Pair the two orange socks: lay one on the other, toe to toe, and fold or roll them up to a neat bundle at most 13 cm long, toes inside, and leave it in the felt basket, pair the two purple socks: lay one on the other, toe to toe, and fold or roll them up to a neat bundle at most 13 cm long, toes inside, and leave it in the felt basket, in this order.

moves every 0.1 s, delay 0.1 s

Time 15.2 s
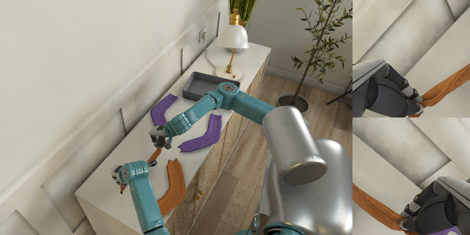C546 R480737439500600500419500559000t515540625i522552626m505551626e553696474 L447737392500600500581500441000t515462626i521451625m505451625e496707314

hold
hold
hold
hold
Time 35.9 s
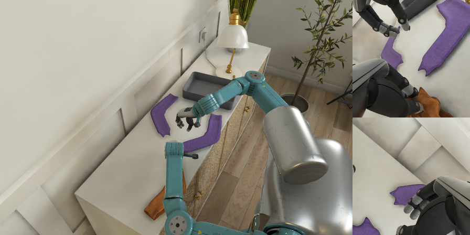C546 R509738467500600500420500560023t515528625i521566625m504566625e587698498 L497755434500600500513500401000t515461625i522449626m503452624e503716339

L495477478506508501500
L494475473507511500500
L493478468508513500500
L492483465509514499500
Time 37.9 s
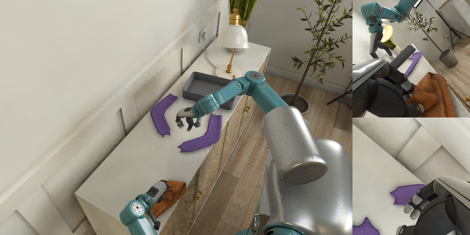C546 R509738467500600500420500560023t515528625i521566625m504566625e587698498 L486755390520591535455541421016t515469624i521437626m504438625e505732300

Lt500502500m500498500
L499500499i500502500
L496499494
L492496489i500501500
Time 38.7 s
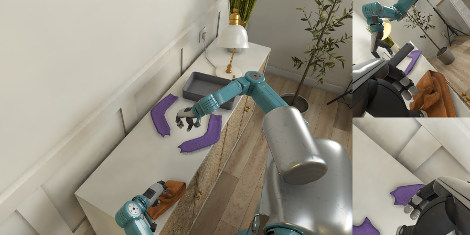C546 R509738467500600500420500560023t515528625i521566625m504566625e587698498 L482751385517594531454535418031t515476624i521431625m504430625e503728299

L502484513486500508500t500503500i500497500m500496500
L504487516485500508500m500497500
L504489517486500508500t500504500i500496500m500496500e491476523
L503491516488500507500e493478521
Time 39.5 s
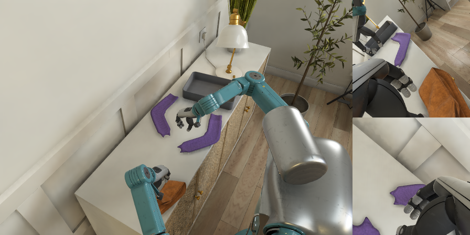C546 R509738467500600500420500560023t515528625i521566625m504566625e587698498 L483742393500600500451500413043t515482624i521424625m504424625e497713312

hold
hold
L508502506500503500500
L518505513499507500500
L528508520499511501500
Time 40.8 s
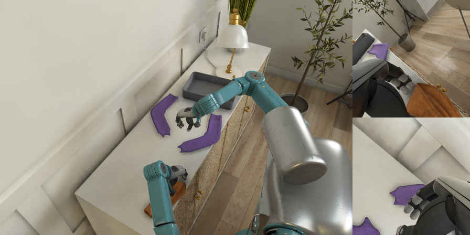C546 R509738467500600500420500560023t515528625i521566625m504566625e587698498 L499760404499600498433498426056t515488624i521418625m504417625e500722322

hold
hold
Lt500497500i500503500m500503500
Lt500491500i500509500m500509500
Lt500487500i500512500m500512500
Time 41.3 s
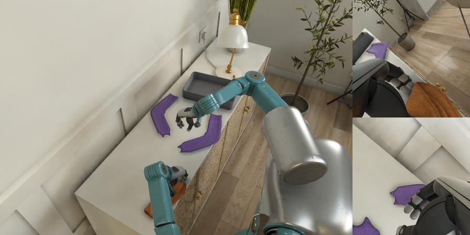C546 R509738467500600500420500560023t515528625i521566625m504566625e587698498 L499761404498600498433497426056t515488624i521418625m504418625e500723322

Li500512500m500512500
Lt500502500i500511500m500512500
Lt501494499i500503499m500502499
L500504500t502478495i499511497m500506498
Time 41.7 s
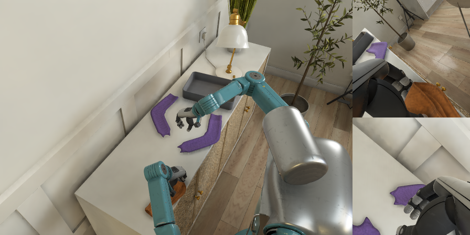C546 R509738467500600500420500560023t515528625i521566625m504566625e587698498 L499761404498600498433497426035t515482625i521432625m504432626e500723322

Lt504463489i499519493m500509496
Lt504462487i499521493m500511496
Lt503473489i499517494m500510497
Lt503477490i499517494m501509498
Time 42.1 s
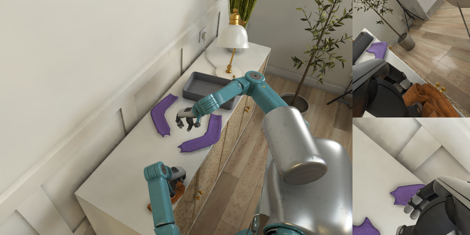C546 R509738467500600500420500560023t515528625i521566625m504566625e587698498 L499761404498600498433497426005t516462620i521442622m504440622e500723322

Lt503477489i499518493m501509498
Lt504475488i500520492m501510497
Lt504473487i501521491m500511496
hold
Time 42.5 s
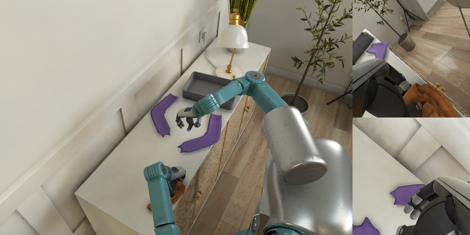C546 R509738467500600500420500560023t515528625i521566625m504566625e587698498 L499761404499600498433498426004t515461621i518443623m505443623e500723322

Lt504472487i503522491m500511496
Lt505471486
Li503523490m501511495
Lt504470485i500524489m501512495
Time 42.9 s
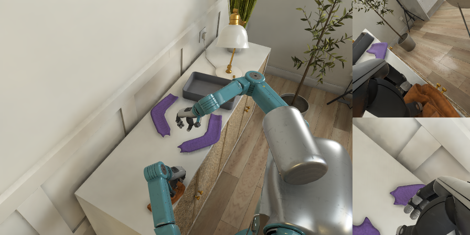C546 R509738467500600500420500560023t515528625i521566625m504566625e587698498 L499761404499600499433498426003t516462622i520443625m504444624e500723322

L498497497
L495488494502500498500t504469485e497493493
L491477489504500497500i498524488m501513494
L487469485506500495500t503468484i498524488
L484468481507500493500t503467484i498525488
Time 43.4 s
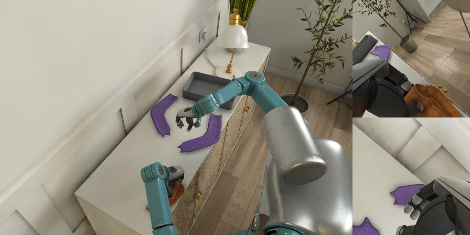C546 R509738467500600500420500560023t515528625i521566625m504566625e587698498 L497756402501600501433502426003t517462623i521444625m505445625e499721319

L479471477509500492500t503467483m499513493
L476480472510500491500m499514493
L473492469512500489500t503467483i498526487
L474504470511500490500
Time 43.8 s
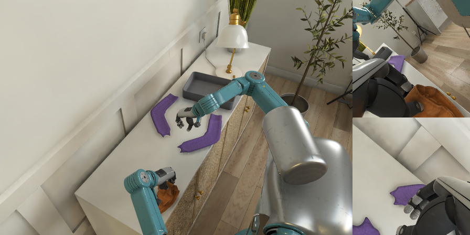C546 R509738467500600500420500560023t515528625i521566625m504566625e587698498 L489744393512598514434518427002t516462623i520444626m504445625e499719312

L478515475510500491500
L484520481507500493500
L488519487505500495500
L493514492503501498500t502471486i497523489m499512494
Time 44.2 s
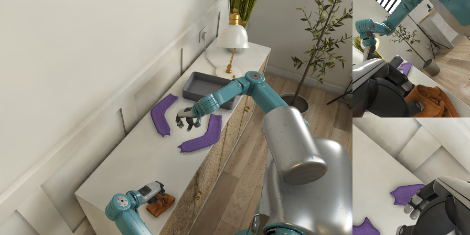C546 R509738467500600500420500560023t515528625i521566625m504566625e587698498 L480748383525593528438538431002t517461623i522444626m506445626e500724307

Lt500487495i498509495m499502497
L499502499500500500500t498507500i499493499m499490499
L500500500t498514502i499487500m500486500
Lt498516502i500487500m500487500
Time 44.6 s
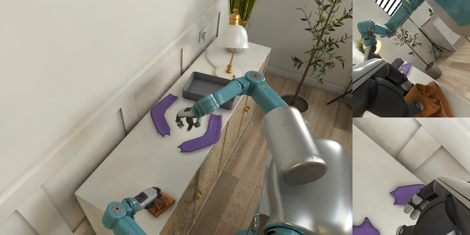C546 R509738467500600500420500560023t515528625i521566625m504566625e587698498 L479752381527591530439541432006t516462623i521441625m504442625e501726307

Lt499513501m500493500
Lt500504500i500497500m500498500
Li500501500
L496499496t500498500m500501500
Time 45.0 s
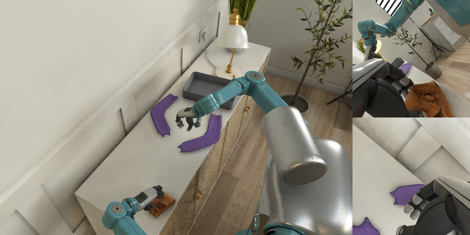C546 R509738467500600500420500560023t515528625i521566625m504566625e587698498 L479752381527591530439541432033t515477624i521429625m504430625e501726307

L490497489499500501500
R500500499 L488487487496500503500t500499500e495484496
R500500498 L491473490492500507500e494476494
R497500489t500495500i500504500m500505500 L493468491490496509500
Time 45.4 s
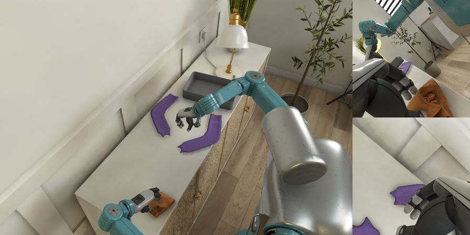C546 R509738467500600500420500560023t515528625i521566625m504566625e587698498 L475750377526592528438538431030t515476624i521431625m504430625e500723307

R492500473500501500500 L492475489491490507500
R486501458i500504500 L490486486493486505500
R483500449500502500500t500493500i500507500m500507500 L488494484495483503500
R483500446500502500500t500496500i500504500m500504500 L488498483496481502500
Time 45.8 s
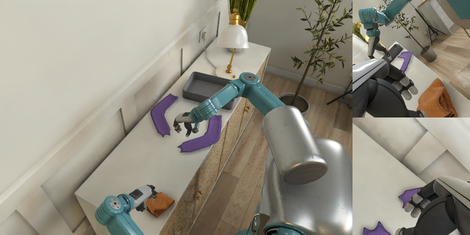C546 R507738459500600500420500560031t515524625i521569625m504570625e577698494 L472740373514597519442524422030t515476624i521431625m504430625e499715300

R483500444500502500500t500492500i500508500m500508500 L488499483496481502500
R483500444t500497500i500502500m500502500e457494460 L488499484496481502500
R483500445500502500500t500493500i500507500m500507500e461486457 L488499484496481501500
R483499445t500497500i500503500m500502500e465479453 L488499483495481501500
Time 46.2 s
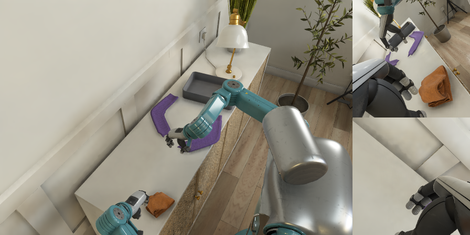C546 R498738434500600500422500563045t515517625i521577625m504577625e558697479 L466739365505599514468515407030t515476624i521431625m504430625e501715290

R482500445500501500500t500492500i500508500m500508500e469481450 L487499483495481501500
R482500445500502500500t500497500i500502500m500502500e473488448 L487499484496482501500
R483500445t500493500i500507500m500507500e477497447 L488499484496482500500
R483500446500501501500t500497500i500503500m500503500 L488499484495481500500
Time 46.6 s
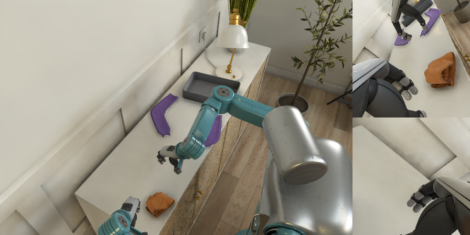C546 R490738411501600500424500565057t515511625i521583625m504583626e544690459 L460739358501600508494508401030t515476624i521431625m504430625e503713283

R484500447499501501500t500492500i500508500m500508500 L488499485495482500500
R486500454t500496500i500503500m500503500 L489499487496485500500
R489500465500501500500t500492500i500507500m500508500 L491499490497488500500
R493500479500501501500t500489500i500511500m500511500 L495500494498492500500
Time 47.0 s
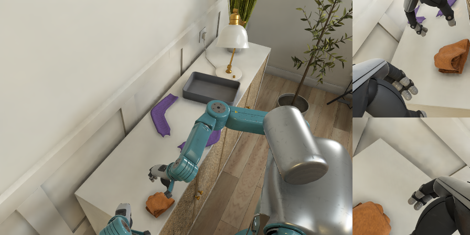C546 R483738389501600500425501566070t515504625i521590625m504589626e537690436 L455738352500600502520502402030t515476624i521431625m504430625e505711279

R497500491t500485499i500512500m500516500 L498500497
Rt501489498i499509499
Ri500506498
hold
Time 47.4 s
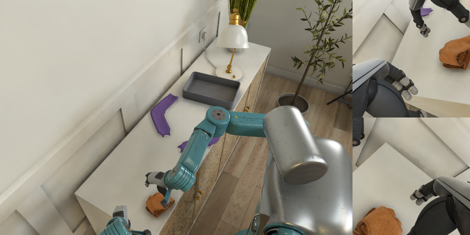C546 R481738383500600500426500567096t515490624i521603625m504604626e537690430 L453738350500600500527500404030t515476624i521431625m504430625e505710278

R500501500
R499511499
R498522498
R497530497
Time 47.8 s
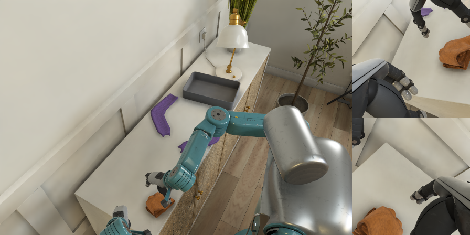C546 R481740383500600500426500567096t516488623i521601626m504606626e537691430 L453738350500600500527500404030t515476624i521431625m504430625e505710278

R497533497
R498530498
R500526499e500522499
R500523500e500524500
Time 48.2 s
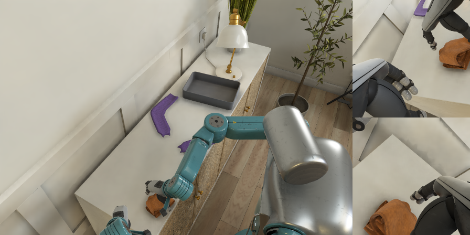C546 R480753382500600500426500567096t516488623i521601626m504606626e536697428 L453738350500600500527500404030t515476624i521431625m504430625e505710278

R500520501e501519500 Le500497499
R500512500
hold
hold
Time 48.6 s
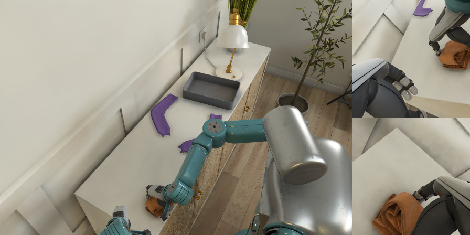C546 R480761382500600500426500567096t516488623i521602626m504606626e536705428 L453738350500600500527500404030t515476624i521431625m504430625e505709277

Rt500508502i499500500m500498500
Rt500513502i500494500m500492500
Rt500516501i500491500m500489500
Rt499512500i500491499m500489500
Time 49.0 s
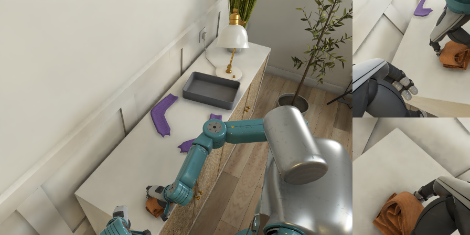C546 R480761382500600500426500567092t516494624i521600626m504603626e536705428 L453738350500600500527500404030t515476624i521431625m504430625e505710277

Rt499509499i500492499m500489499
Rt500511500i500490500m500488500
Rt500514500i500488500m500488500
Rt500513500i500488500m500488500
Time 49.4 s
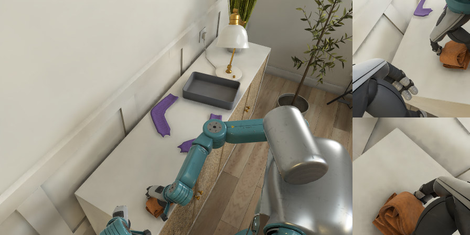C546 R480761382500600500426500567068t515507624i521589625m504591625e536705428 L453738350500600500527500404030t515476624i521431625m504430625e505710277

Rt500510500i500489500m500488500
Rt500509500i500488500m500488500
Rt500509500i500488500m500488500
Rt500503500i500495500m500494500
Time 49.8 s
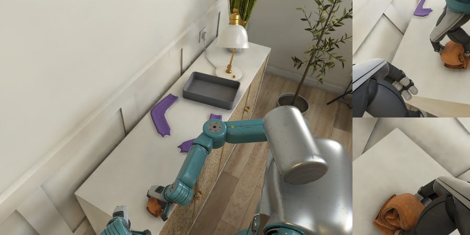C546 R480761382500600500426500567036t515522625i521573626m504574625e536705428 L453738350500600500527500404030t515476624i521431625m504430625e505710277

Rt501514496i500490497m500495498
Rt503528490i499481494m500490497
Rt504537484i499476491m500487495
Rt503527487
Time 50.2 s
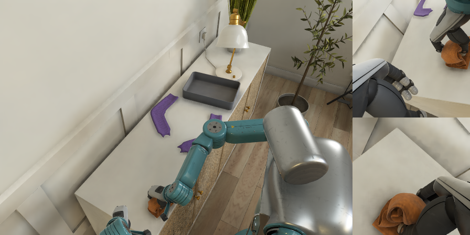C546 R480761382500600500426500567011t516536622i521560623m504565624e536705428 L453738350500600500527500404030t515476624i521431625m504430625e505710277

Ri500482493m500491497
R500496500t502519491i500485494m500494498
R500486500t502515494i500487496m500495499
R500476502t500510497i499490497m500496500 L500500501500499500500
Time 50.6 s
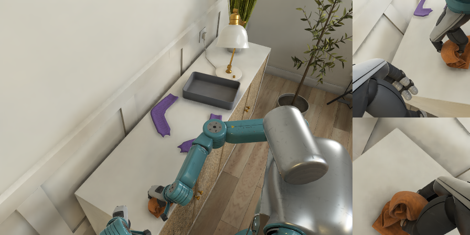C546 R480760382500600500426500567003t517541621i522558624m504560623e536705428 L453738350500600500527500404030t515476624i521431625m504430625e505710277

R500469507500501500500t500505499i499493499m500498500 L500500503500497500500
R499469516501502500500t500503500i499496499m500498500 L500501507500494500500t500501500i500499500m500499500
R498478528502502501500t499501500i499497499m500499500 L501502514500488500500
R498488538502503502500t499500500i500498499 L501503519500484500500t500502500i500498500m500498500
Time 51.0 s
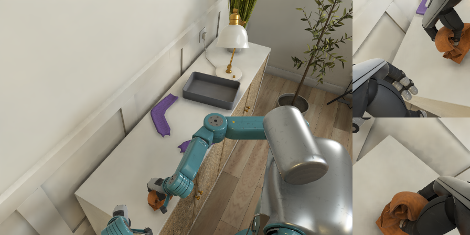C546 R480749385499600500427499568005t516539622i521557625m504560624e536698431 L453738351500600500531500405030t515476624i521431625m504430625e505710278

R498493543502504502500t500499500i500499500 L501503521501482500500
R498495544502504502500i500500501m501500500 L500503521501481500500t500503500i500497500m500497500
R498495543502504502500t500499501i500501501e507499531 L500503520500481500500i500498500
R498495543503504502500e508500530 L501503520500482500500t500502500i500498500m500498500
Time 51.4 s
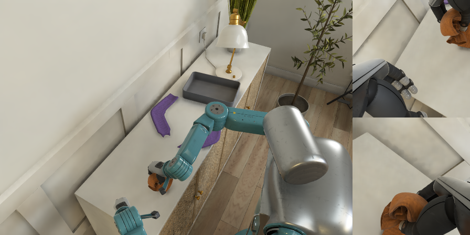C546 R479745402496600503430495571007t515536623i521557625m504560625e538695444 L454740359500600500554500416035t515478624i521428625m504428625e504710281

R498496543503504502500t500499501 L501504521500482500500
R498495542503504502500 L500503521501482501500t501502500i500498500m500498500
R498495542502504502500m499500500 L500502521501482501500e493498518
R498495542502504502500 L501502520500482501500t500503500i500497500m500498500
